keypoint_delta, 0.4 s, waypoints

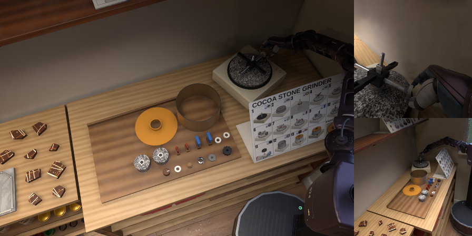R 336 1024 875, -47 87 -11, -64 -26 73, 12, tips 11 23 104, 12 56 105, 5 37 53, -9 36 47, -18 35 42. Base. Camera 1156, -6 88 47, 100 7 0

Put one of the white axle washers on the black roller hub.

R484500485493498509507504492t503516496i502485496r500500500l500500500 B500500500
